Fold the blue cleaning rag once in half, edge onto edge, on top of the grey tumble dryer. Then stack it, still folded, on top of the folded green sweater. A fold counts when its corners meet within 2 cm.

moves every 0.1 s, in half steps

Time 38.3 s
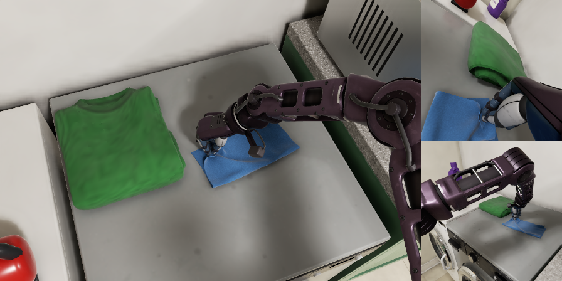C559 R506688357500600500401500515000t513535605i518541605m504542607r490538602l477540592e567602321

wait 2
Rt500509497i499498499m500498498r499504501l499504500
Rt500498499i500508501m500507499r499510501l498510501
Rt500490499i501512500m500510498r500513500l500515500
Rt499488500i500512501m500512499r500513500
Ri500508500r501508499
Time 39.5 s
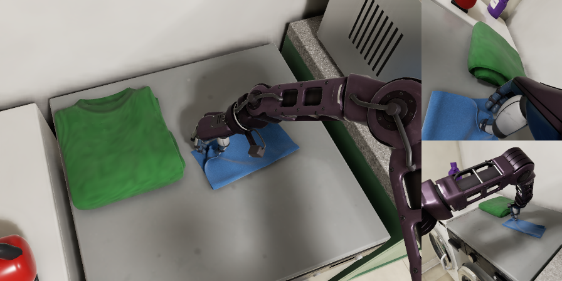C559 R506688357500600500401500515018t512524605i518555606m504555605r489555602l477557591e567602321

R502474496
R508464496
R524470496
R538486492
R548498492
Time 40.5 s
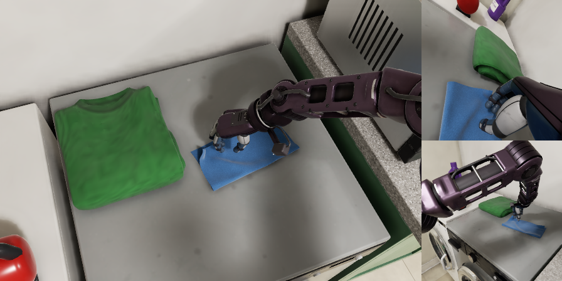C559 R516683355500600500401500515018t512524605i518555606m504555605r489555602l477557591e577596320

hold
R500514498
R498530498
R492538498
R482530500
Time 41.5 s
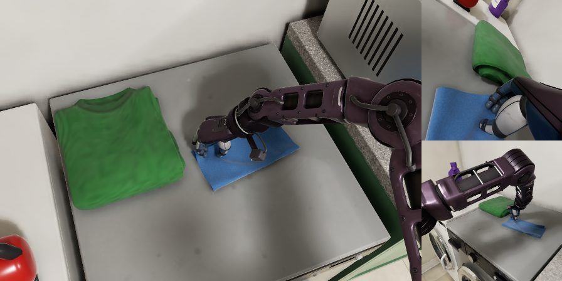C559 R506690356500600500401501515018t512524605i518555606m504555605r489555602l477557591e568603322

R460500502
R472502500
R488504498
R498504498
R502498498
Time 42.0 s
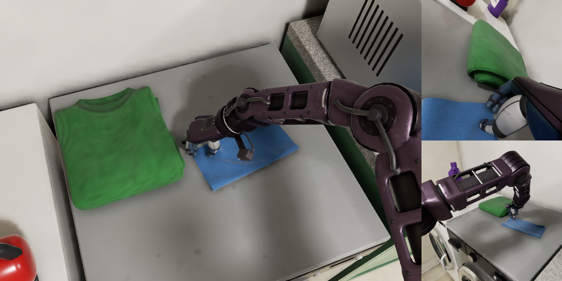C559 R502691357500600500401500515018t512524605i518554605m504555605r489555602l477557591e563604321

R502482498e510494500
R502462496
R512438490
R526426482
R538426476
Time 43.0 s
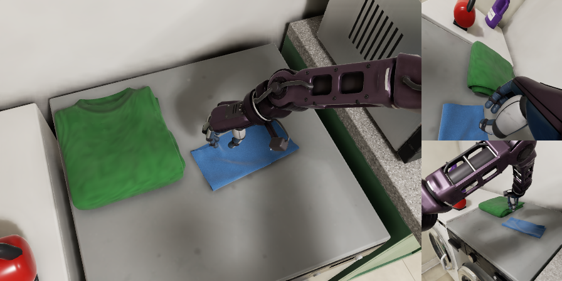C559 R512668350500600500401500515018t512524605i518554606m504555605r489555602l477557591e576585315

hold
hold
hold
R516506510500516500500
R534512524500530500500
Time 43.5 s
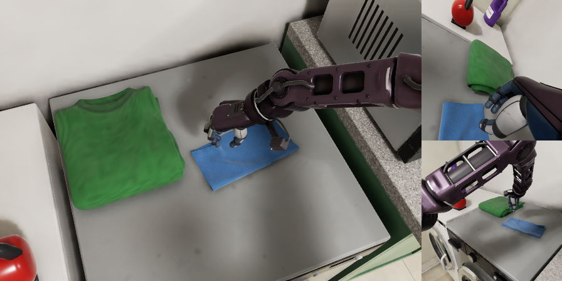C559 R514669351500600500402500521018t512524605i518554606m504555605r489555602l477557591e576584315

R548516532500542500500
R548516532502542500500
R548518532502542500500
R546518532502542500500
R548518532500542500500
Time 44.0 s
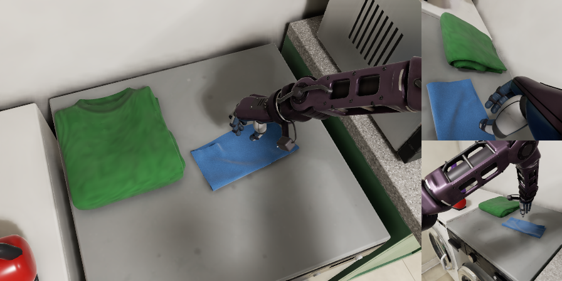C559 R525674359500600500415500552018t512524605i518554606m504555605r489555602l477557591e579584314

R548518532500542498500
R546518534500542498500
R546520534500542500500
R548528536500534500500
R548540538500524500500
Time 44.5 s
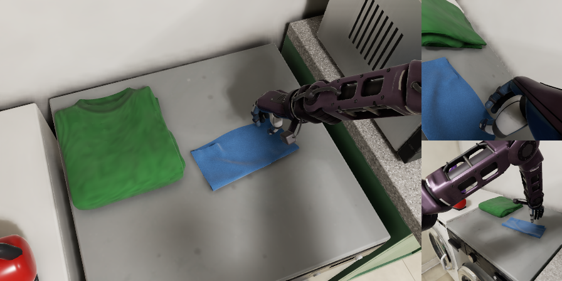C559 R537679368500600499435500576018t512524605i518554606m504555605r489555602l477557591e579585315

R542552540502512498500
R528556536
R512550528
R500538518
R496520508
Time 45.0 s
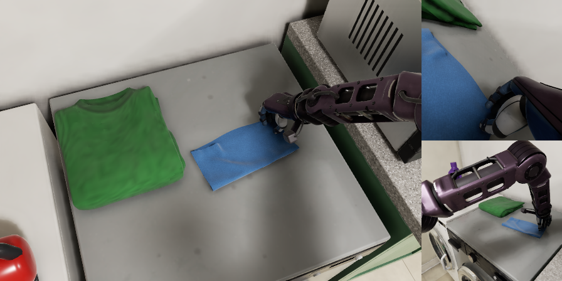C559 R541691375501600500438500579017t512524605i518554605m504555605r489555602l477557591e581597319

R498504500
R500482498
R498460496
R492438492500492500500
R488430482500484500500
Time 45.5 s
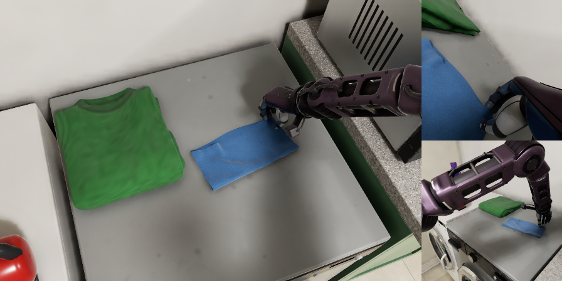C559 R541683375500600500436500577018t512524605i518554606m504555605r489555602l477557591e580593318

R482430474500474500500
R476436468500466500500
R474440466500462500500
R472440466498462500500e520476484
R472438466498462500500e518478486
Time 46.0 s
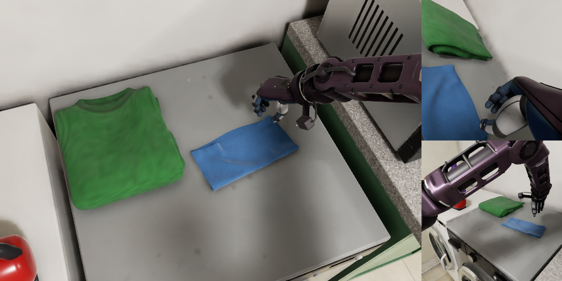C559 R535668368500600500417500556018t512524605i518554606m504555605r489555602l477557591e584583314

R474438466500462500500e514478486
R474440466500460500500
R472440466500462500500
R474442468500464500500
R478450470500468500500
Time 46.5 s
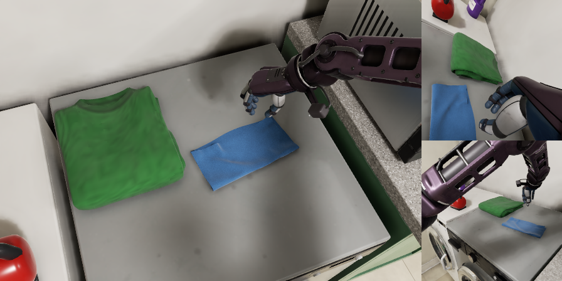C559 R529654360500600501404500528018t512524605i518554606m504555605r489555602l477557591e586577310

R486468480498480500500
hold
R498498498500498500500
hold
hold
R500502496
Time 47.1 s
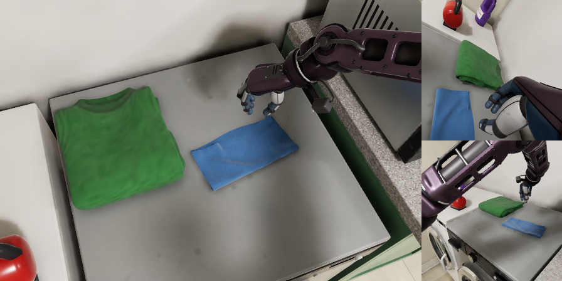C559 R527652359500600500402500522018t512524605i518554606m504555605r489555602l477557591e586576309

R500512496e502516502
R500526498e502532502
R498542498e500548502
R498554498e500556504
R498562498e500560506
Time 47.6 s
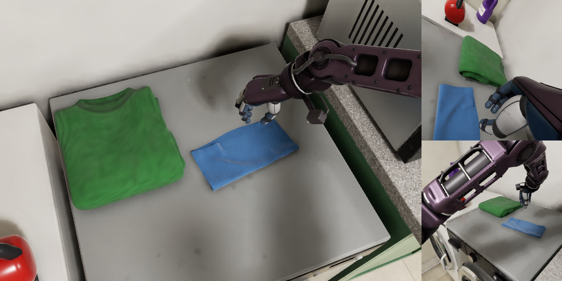C559 R527661359500600500402500522018t512524605i518554606m504555605r489555602l477557591e586584309

R500556498e500556504
R500552498e500554504
R500544498e500548500
R500546498e500550502
R500546498e500550502
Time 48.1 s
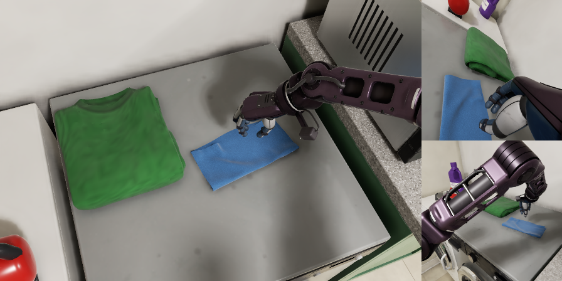C559 R527673359500600500402500522018t512524605i518554606m504555605r489555602l477557591e586596310

R500546498e502550502
R500544498e500550502
R498542498e500548500
R500536498e500544498
R500522498e500532498
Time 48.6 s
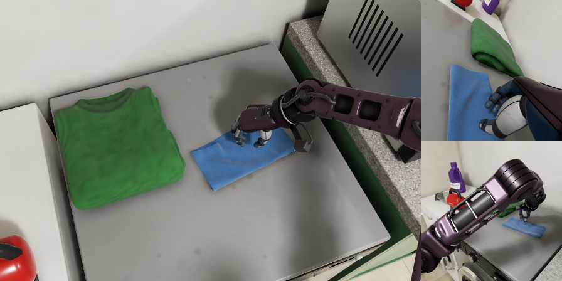C559 R527683359500600500402500522018t512524605i518554606m504555605r489555602l477557591e586607310

R500508498
hold
hold
hold
hold
R478502486500492500500t500496500i500504500m500504500r500504500l500504500
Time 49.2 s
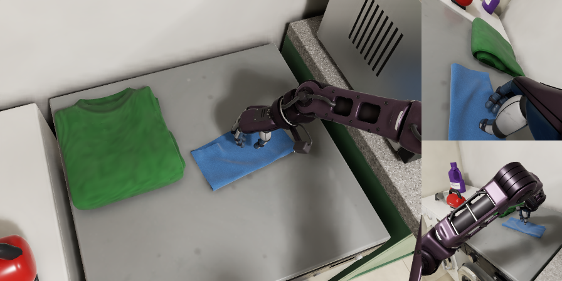C559 R527684359500600500402500522018t512524605i518554606m504555605r489555602l477557591e586608309

R458504472500482500500t500490500i500510500m500510500r500510500l500509500
R440508460500476500500t500490500i500510500m500510500r500510500l500509500
R432508459500472500500l500507500
R430508457500472500500
R434508461500474500500
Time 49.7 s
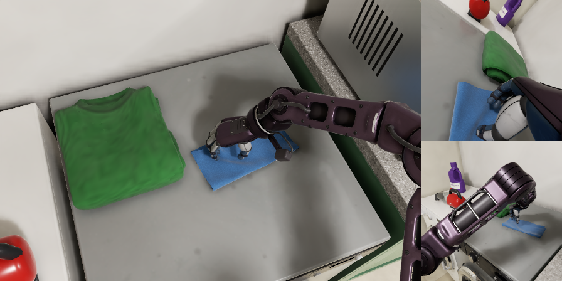C559 R514685351500600500400500504038t512514605i518565606m503565605r489565602l477567591e579610311

R448516466500478500500
R464522476500484502500
R482528488
R494526494
R500516496
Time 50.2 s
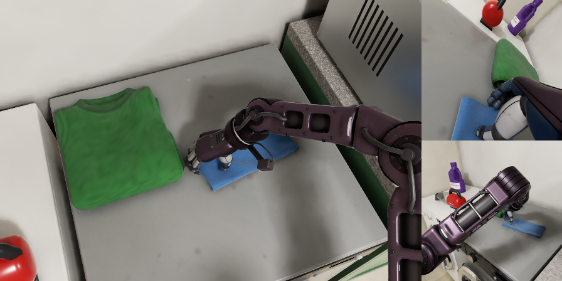C559 R506690346500600500400500492039t512514605i518565606m503565605r489566602l477567591e574614314

hold
R500502498
Rt501500500
hold
Rt501506500i500494500m500496500r500495500l500494500
R498502498t501505500
Rt501505500i500494500m500495500r500495500l500494500
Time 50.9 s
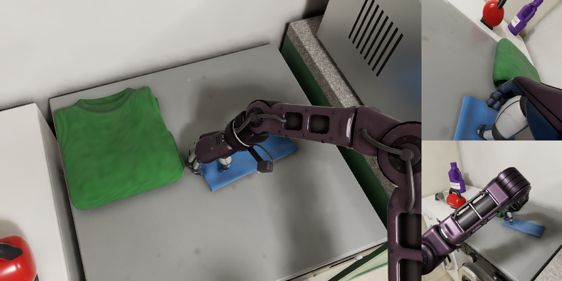C559 R506691346500600500400500492032t512516605i518560606m503562605r489561602l477562592e574614314

Rt500505500i500494500m500496500r500495500l500494500
Ri500494500m500496500r500495500l500495500
Rt500505500i500494500m500496500r500495500l500495500
Rt501505500i500494500m500496500r500494500l500495500
Rt501506500i500494500m500496500r500494500l500495500
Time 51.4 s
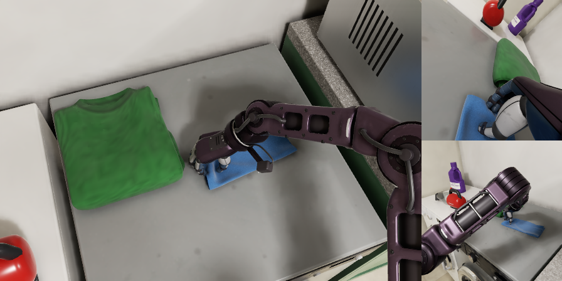C559 R506691346500600500400500493021t512520605i518552606m504556605r489554602l476555592e573614314

Rt501506500i500494500m500495501r500494500l500495500
Rt500506499i500493499m500495500r500494500l500495500
Rt500506500i500493500m500495500r500494500l500495500
Rt500506500i500494500m500494500r500494500l501495500
Ri500495499m500495500r500494500l501495500
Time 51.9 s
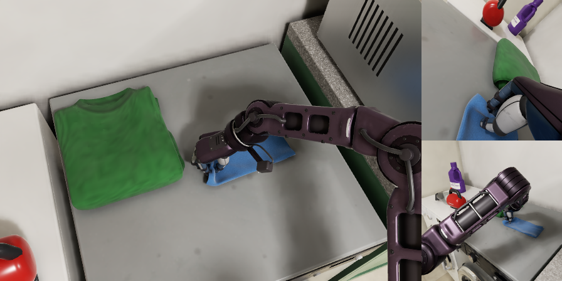C559 R506691346500600500400500492006t512527605i518543606m504548606r489545603l477547592e573614314

Rt500506500i500494498m500495500r500494500l500495500
Rt501507500m500494500r500494499l500495500
R500504500m500495500l500495500
Rt501503499m500494500
Rt501508498i499498499m500498499
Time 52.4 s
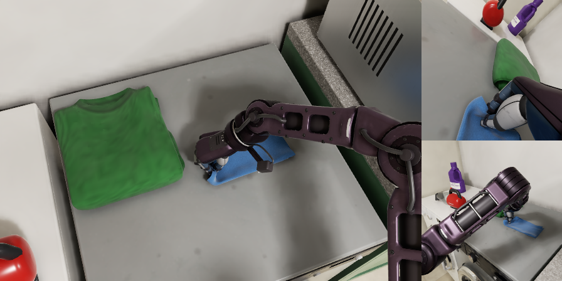C559 R506691346500600500400500492000t512528606i518539604m503542606r489538602l477540592e574614314

Rt501514496i499496498m500497498
Rt502518495i499494498m500497498
Rt502520494i499494497m500496498
hold
R498504500
hold
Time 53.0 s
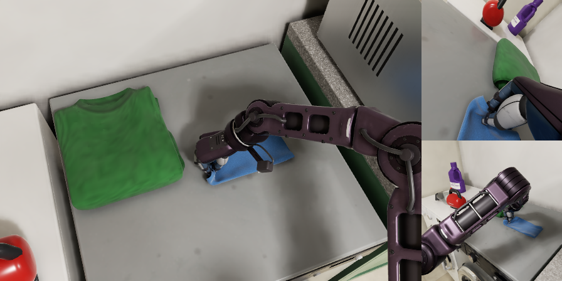C559 R506691346500600500400500493000t512532605i519540605m503542606r489538602l477540592e573614314

R496504498
hold
hold
R498504500
hold
hold
R498504498
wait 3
R500494500
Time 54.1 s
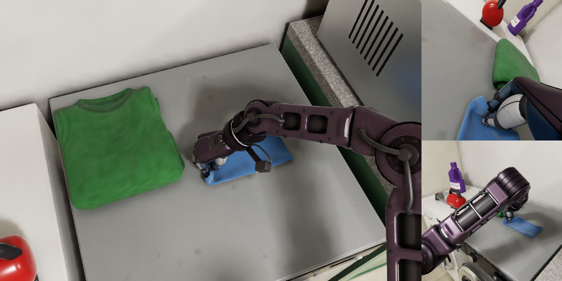C559 R505691346500600500400500493000t511532605i519540605m503542606r489538602l477540592e573614314

R500478500
R498458500
R496442498
R492436498
R486434498
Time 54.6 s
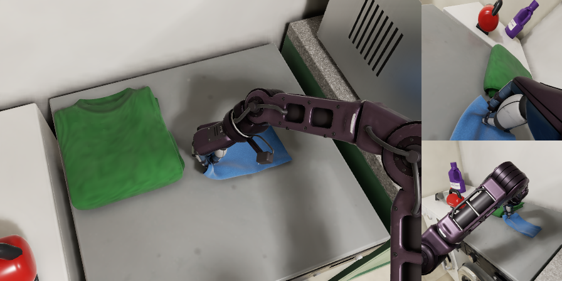C559 R505681346500600501400500492000t512532605i519540605m503542606r489538602l477540592e573609311

R478436500
R474436502
R478450502
R488470500
hold
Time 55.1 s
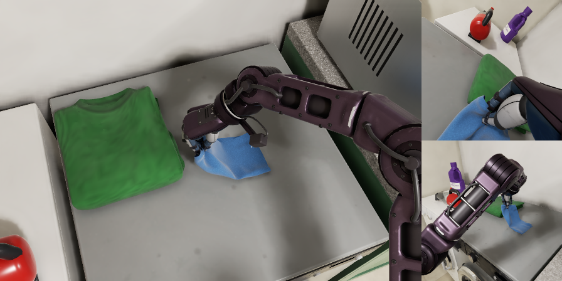C559 R500669347500600500400500493000t512532605i519540605m503542606r489538602l477540592e569604308

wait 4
R500500496
hold
hold
R502500498
hold
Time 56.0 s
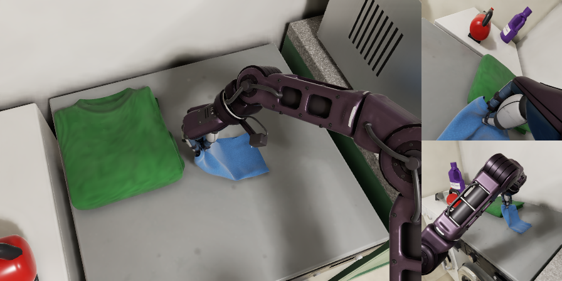C559 R500669347500600500400500493000t512532605i519541605m503542606r489538602l477540592e569604308

hold
hold
R474498500502504504500
R446498502504506510500
R422498505506510516500
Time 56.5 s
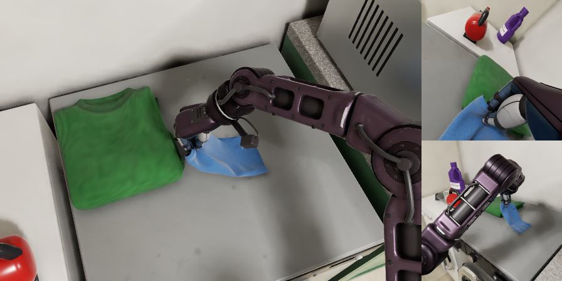C559 R494669348496600502400496495000t512532605i519541605m503542606r489538602l477540592e567605308

R412498505508512518500
R410496507508512520500
R410496507508512520500
R408498507508512520500
R408500505508512520500
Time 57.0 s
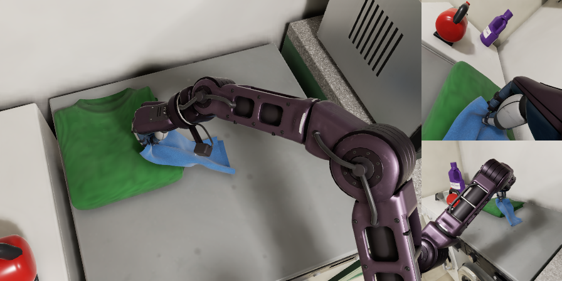C559 R472669350482598509402482504000t512532605i519541605m503542606r489538602l477540592e555609309

R408504505508512522500
R410508505508512522500
R410514505508514520500
R410518505510512520500
R414520505508512518500
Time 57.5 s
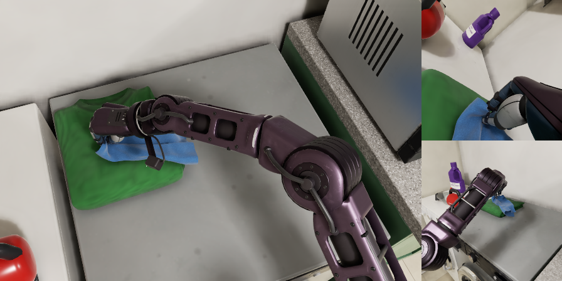C559 R450672352468593517407466512000t512532605i519541605m503542606r489538602l477540592e541618309

R424520505508510518500
R436516503506510516500
R452512502506508512500
R474506500
hold
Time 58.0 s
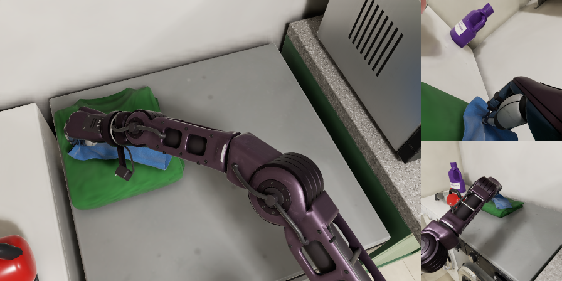C559 R438675353462590523411458516000t511533605i519541605m503542606r489538602l477540592e531627307

R500498498500500502500
hold
R500498498
hold
Rt502513495i498494497m501499498r500502501l499502501
R500494496t502501498i499506501m500508500r499511502l498510502
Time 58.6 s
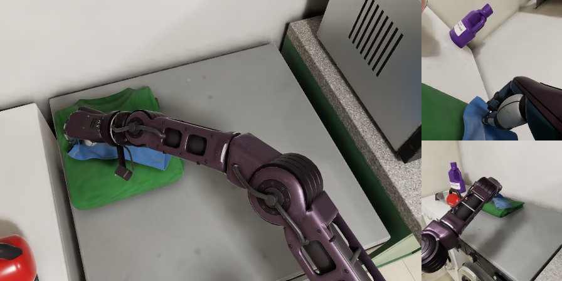C559 R438675353461589523411457516000t511533605i518541605m503542606r489538602l477540592e531628308

Rt501487499i500516502m501514500r498522502l498519501e506504504
R502492498t502482500i500521501m500516500r500523500l501524499
R502494498t501481500i500519499m500514500
R502492498t500490500i500511499m500510500r502508498l502509499
R502480496r501503499l501503499
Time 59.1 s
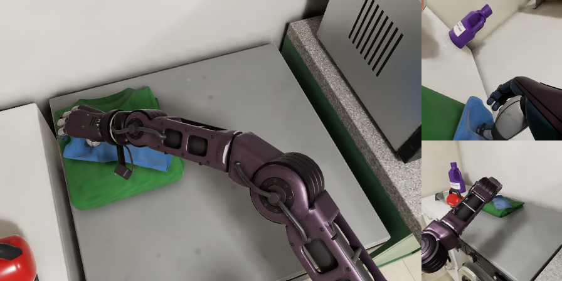C559 R438674353461589522411457516034t513515604i518563605m503561605r489563603l476565592e531628308

R506460494i500501500
R520440492500502500500e522456496
R542432494498506498500e540438496
R570444497494512496500
R590464503490516492500
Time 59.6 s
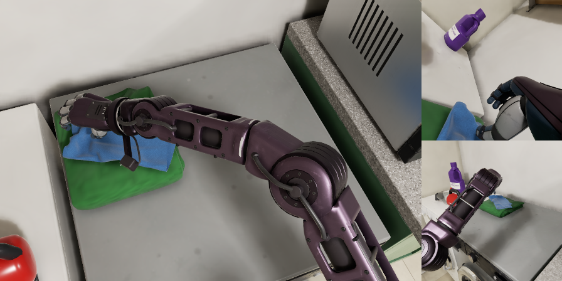C559 R445662353463590523411458520037t513514604i518564605m503564605r489564602l477566591e538617307

R604480507488518490500
R608488509488518490500
R608488507488518490500
R608488507488520490500
R606488507488520490500
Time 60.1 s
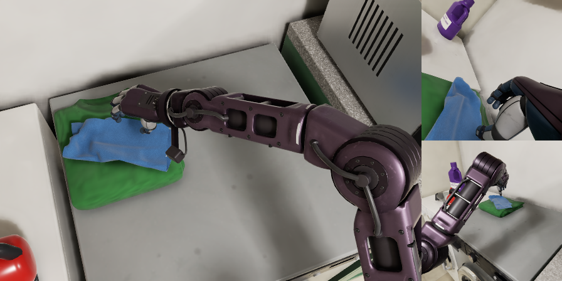C559 R470659355472594519413467536037t513514604i518564605m503564605r489564602l477566591e554602304

R606488509488520490500
R604488509488518490500
R600488507490518490500
R590490507490516490500
R576492505492514492500
